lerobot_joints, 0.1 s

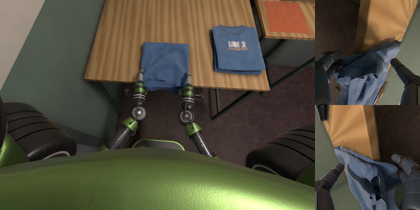R joints -29 -25 113 -102 -33 -73, 493 -122 11, 82 1 -58, -58 10 -81, 99, tips 0 -59 145, 12 57 147, -12 58 147. L joints -31 -24 112 -102 -35 -74, 494 113 10, 82 -1 -57, 57 10 81, 98, tips 0 58 146, 12 -57 147, -12 -57 147. Torso joints 548. Base. Camera 86 4 727, 35 3 -94, 7 -100 0
{"right_j1.pos": -28.6, "right_j2.pos": -25.1, "right_j3.pos": 112.7, "right_j4.pos": -102.4, "right_j5.pos": -32.6, "right_j6.pos": -73.1, "right_grip.pos": 78, "right_thumb_x.pos": 0.0, "right_thumb_y.pos": -58.5, "right_thumb_z.pos": 145.3, "right_index_x.pos": 11.5, "right_index_y.pos": 57.2, "right_index_z.pos": 146.8, "right_middle_x.pos": -11.5, "right_middle_y.pos": 57.7, "right_middle_z.pos": 146.8, "left_j1.pos": -30.7, "left_j2.pos": -24.1, "left_j3.pos": 111.9, "left_j4.pos": -101.6, "left_j5.pos": -34.8, "left_j6.pos": -73.9, "left_grip.pos": 78, "left_thumb_x.pos": 0.0, "left_thumb_y.pos": 58.1, "left_thumb_z.pos": 145.6, "left_index_x.pos": 11.5, "left_index_y.pos": -57.4, "left_index_z.pos": 146.7, "left_middle_x.pos": -11.5, "left_middle_y.pos": -57.2, "left_middle_z.pos": 146.7, "t1.pos": 548.0, "forward.pos": 0.0, "left.pos": 0.0, "turn_left.pos": 0.0}

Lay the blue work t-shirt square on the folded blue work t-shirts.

{"right_j1.pos": -28.6, "right_j2.pos": -24.8, "right_j3.pos": 114.6, "right_j4.pos": -99.0, "right_j5.pos": -32.1, "right_j6.pos": -77.1, "right_grip.pos": 79, "right_thumb_x.pos": 0.0, "right_thumb_y.pos": -58.8, "right_thumb_z.pos": 145.2, "right_index_x.pos": 11.5, "right_index_y.pos": 57.1, "right_index_z.pos": 146.7, "right_middle_x.pos": -11.5, "right_middle_y.pos": 58.0, "right_middle_z.pos": 146.8, "left_j1.pos": -30.6, "left_j2.pos": -24.0, "left_j3.pos": 113.9, "left_j4.pos": -98.9, "left_j5.pos": -34.4, "left_j6.pos": -77.3, "left_grip.pos": 78, "left_thumb_x.pos": 0.0, "left_thumb_y.pos": 58.4, "left_thumb_z.pos": 145.5, "left_index_x.pos": 11.5, "left_index_y.pos": -57.8, "left_index_z.pos": 146.7, "left_middle_x.pos": -11.5, "left_middle_y.pos": -57.1, "left_middle_z.pos": 146.6, "t1.pos": 548.0, "forward.pos": 0.0, "left.pos": 0.0, "turn_left.pos": 0.0}
